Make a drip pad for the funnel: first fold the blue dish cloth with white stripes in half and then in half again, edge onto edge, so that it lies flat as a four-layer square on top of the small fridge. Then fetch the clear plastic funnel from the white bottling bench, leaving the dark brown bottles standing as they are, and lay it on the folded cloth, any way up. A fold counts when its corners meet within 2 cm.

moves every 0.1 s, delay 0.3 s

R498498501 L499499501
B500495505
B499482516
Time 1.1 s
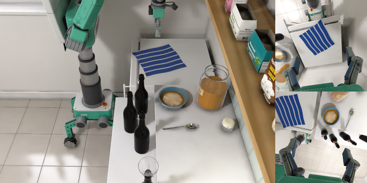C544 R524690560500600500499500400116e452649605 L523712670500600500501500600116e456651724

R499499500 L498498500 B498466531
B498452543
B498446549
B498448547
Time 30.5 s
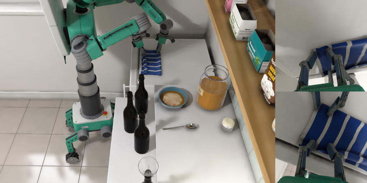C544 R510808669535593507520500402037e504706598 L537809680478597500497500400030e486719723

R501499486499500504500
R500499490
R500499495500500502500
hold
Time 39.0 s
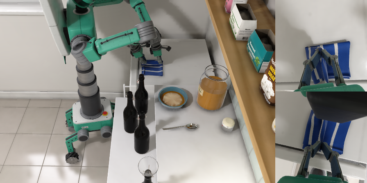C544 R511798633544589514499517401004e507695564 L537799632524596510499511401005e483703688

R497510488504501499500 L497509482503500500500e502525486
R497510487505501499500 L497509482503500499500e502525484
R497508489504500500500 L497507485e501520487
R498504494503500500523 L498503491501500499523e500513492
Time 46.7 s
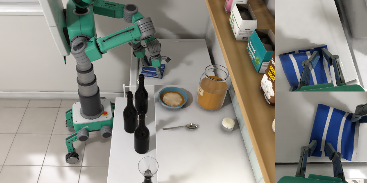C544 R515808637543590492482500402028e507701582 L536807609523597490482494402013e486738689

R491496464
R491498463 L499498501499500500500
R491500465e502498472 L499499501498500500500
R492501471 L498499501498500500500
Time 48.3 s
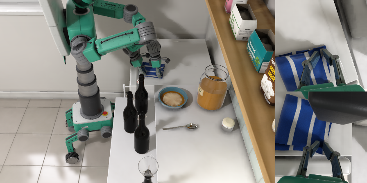C544 R509808614543590492482500402012e508697565 L535809608522597487481492402013e486739690

R498476501 L498477500
L498490501
R500498501 L499498501
hold
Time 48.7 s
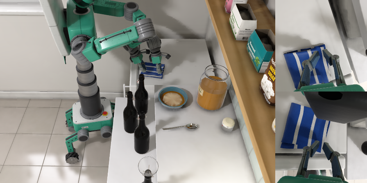C544 R509798614543590492482500402013e505689562 L535798608523597487481491402013e487733692

hold
hold
R499488497500498500500 L499498501
R499475493500496500500 L500496502
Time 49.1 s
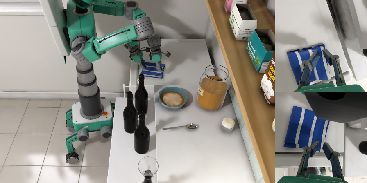C544 R509798614543590492482500402013e504689562 L535797609522597487481492402013e487733692

R498460489500494499500 L500491505
R498451485500492499500e475468459 L501486509
R498446484500492500500e470469451 L503481515501500500500
R499445483500492500500e466473449 L505477521501501501500
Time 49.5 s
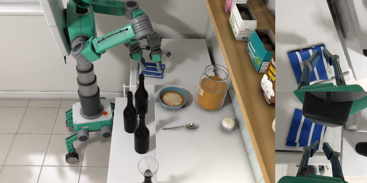C544 R509789611544590494487500401013e500681555 L536796609522597487481492402013e487732692

R499445483499493500500e463478451 L508475527501502501500
R498445481499494499500e462484453 L510476533501501501506
R498447479498497498500e463489456 L511479538502501501500
R498449475498499497500e464494458 L513481543502502501516
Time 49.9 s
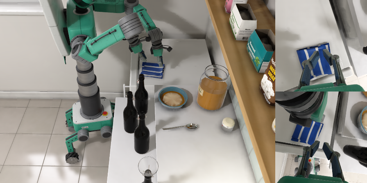C544 R509767603544590500499501400013e485669535 L538787617522597488480493402013e488728699

R498452470498501497500e464500458 L515486547502502501500
R498454467498502496500e470513454 L516490549502502501509
R497458462498503496500e480531450 L516494549502502501500
R497462458498503496500e488545449 L516496549502501501509
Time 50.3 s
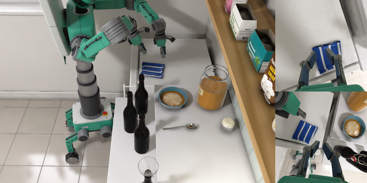C544 R509746593548588500502499400013e469666516 L544780634520597490478495403029e487724711

R498468453498503497500e490552452 L516496547502501501500
R498473450498504497500e489554457 L514497545502501501508
R497478447498506496500e483551463 L512497541502501501500
R497482446498506496511e478548468 L511497537502501500504
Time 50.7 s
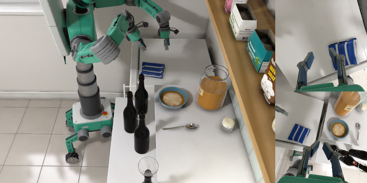C544 R508730576552585498499498400013e461682495 L551779654519598492476497403046e486723723

R496487444498506496500e478552473 L509497532502501500500
R497491443498507496521e479554477 L508497526501501500500
R497496443498508496500e479554482 L505498519501501501500
R497498443498509496526 L503498512
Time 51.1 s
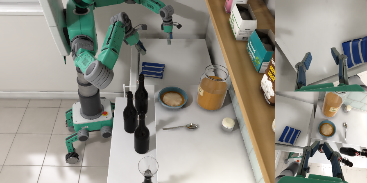C544 R506723554556582493493497400013e452704481 L557778669518598495474499403058e484723730

R496500443498510496500 L500498506
R496500443498510496510e475543493 L499498502500500499503
R496500443498511496500e472538495 L498499501500500499503
R496500442498512497511e472532497 L499499501500500500503
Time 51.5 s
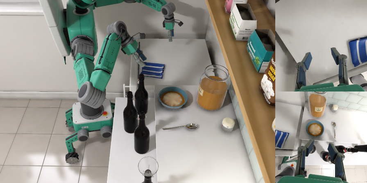C544 R505723530560579486482496402044e443726474 L559778674517598495473500404058e484723732

R496500442498512497500e475527500 L499499501500500500503
R497500442498513496510e475523501
R497499443498514496500e472516500
R496499443498514496511e472509501
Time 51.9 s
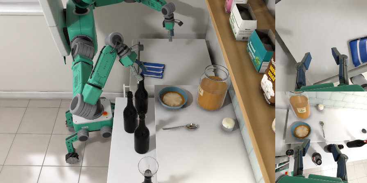C544 R504723506561576477468496405064e431740473 L559778674517598495473500404061e484723732

R496499443498515496500e470505500
R496500442498515496511e475505501
R496500442498516496500
R497499442498516496510
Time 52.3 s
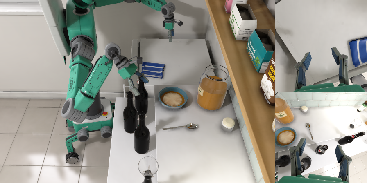C544 R503724483560572464451497413084e420746474 L559778674517598495473500404061e484723732

R497499442498517496500
R497499443498517496511
R497500443497518496500
R497500443497517497500
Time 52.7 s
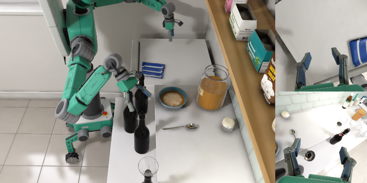C544 R502724462555569453436499423104e415747474 L559778674517598495473500404061e484723732

R496499442498515498500
R496499443498513498500
R497499445498511499500
R497499450499509500500
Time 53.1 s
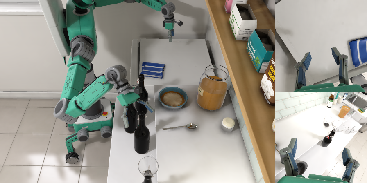C544 R501725435545565439419501442115e414746474 L559778674517598495473500404061e484723732

R498498461499507500500
R498498475499505500500
R498497489
R499497497
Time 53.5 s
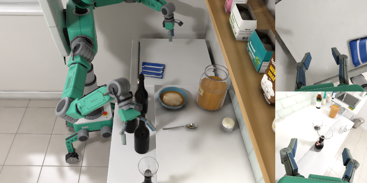C544 R500726415537565434412501452115e418743473 L559778674517598495473500404061e484723732

hold
R499498501
hold
hold
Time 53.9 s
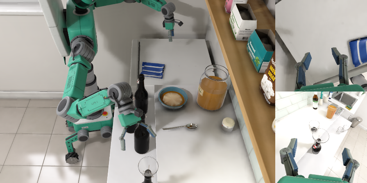C544 R500725411535565432411500454115e418742473 L559778674517598495473500404061e484723732

hold
R498497502
hold
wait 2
R501503496500501499500
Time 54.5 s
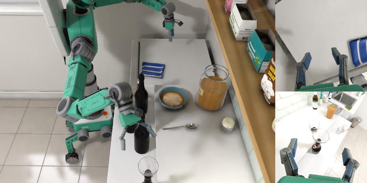C544 R500725412535565432411500454115e418742473 L559778674517598495473500404061e484723732

R504508490500501498500
R507515484501500497500
R509519480502500497500
R510521477502500497500
R511520478501500497500
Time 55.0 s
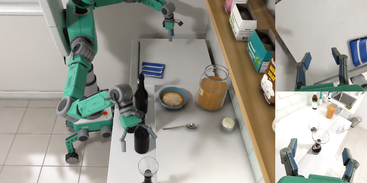C544 R501728409536564432411502455115e418742473 L559778674517598495473500404061e484723732

R510518480
R509515484
R506510489
R503505493
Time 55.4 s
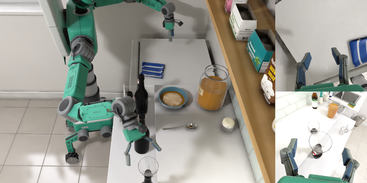C544 R506737399538565434411506455115e421742473 L559778674517598495473500404061e484723732

hold
hold
R499498502
R499498501500500500460
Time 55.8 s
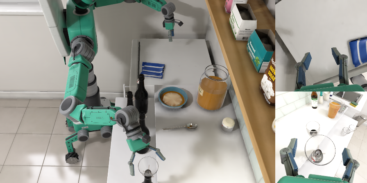C544 R509742394538564434411507455115e422741473 L559778674517598495473500404061e484723732

R499498501500500500460
R498497501500500500460
hold
hold
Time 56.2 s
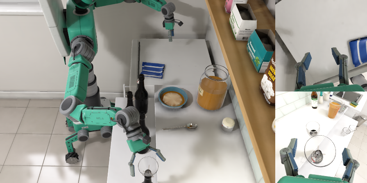C544 R509742394538564434411507455115e423741473 L559778674517598495473500404061e484723732

R499498501500500499465
hold
hold
hold
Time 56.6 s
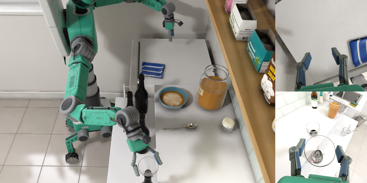C544 R509742394539564434411507455078e422741473 L559778674517598495473500404061e484723732

R499499501500500500495
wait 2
R498491500
R498481499
R499465498
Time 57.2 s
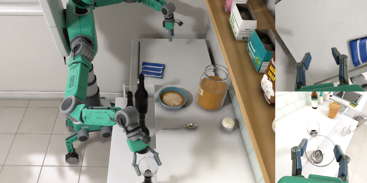C544 R509742394539564434411507455076e422741473 L559778674517598495473500404061e484723732

R498452499
R499445507499498500500
R500448518499495501500
R502463534499492500500
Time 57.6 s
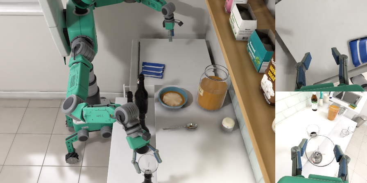C544 R509730393539564434411508455076e428737473 L559778674517598495473500404061e484723732

R504479548499491500500
R505493556500489500500
R506499558501487501500
R506502559501485501500
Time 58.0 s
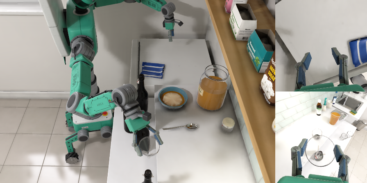C544 R510715405545563437416506446076e429735473 L559778674517598495473500404061e484723732

R505503559500485500500
R505504559500484500500
R506503559500483500500
R506503560501483501500
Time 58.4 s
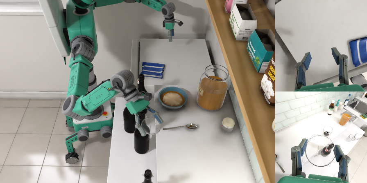C544 R513715429556563446428505431076e424740473 L559778674517598495473500404061e484723732

R506503560501483501500
R505503560500483501500
R505503560500482500500
R506503560500482500500
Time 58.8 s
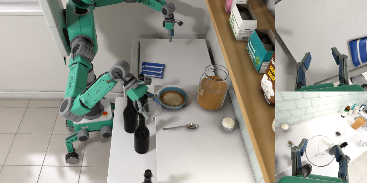C544 R516717453566563460445504416076e421743473 L559778674517598495473500404061e484723732

R506503560500482500500
R506502560500482501500
R505502560500483501500
R505502560500483500500
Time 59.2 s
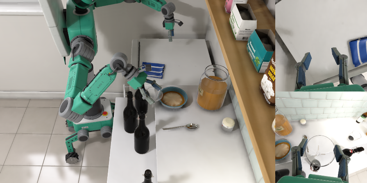C544 R519719477574563476467503406076e421743473 L559778674517598495473500404061e484723732

R505503560500484500500
R505503561500484500500
R505503561500485501500
R505502560500486505500
